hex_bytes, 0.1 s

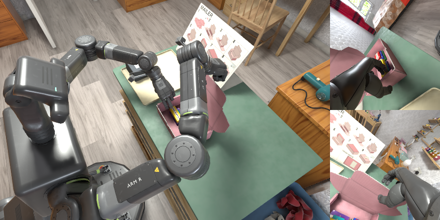R 179 602 537, 8 100 4, 88 -8 46, 36, tips 15 21 124, 24 72 125, 6 72 125, -10 40 66, -21 39 60. L 5 813 578, 24 97 5, -44 7 90, 42, tips 15 -19 124, 24 -75 125, 6 -75 125, -10 -40 66, -22 -39 60. Base. Camera 876, 0 84 55, 100 0 0

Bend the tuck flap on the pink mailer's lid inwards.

8027FC7FC800800800A207FF8167FE8008008008007F37FE8008008008008008008008008008008008009437FF7E680080080080080080D800800800800800800800800800800
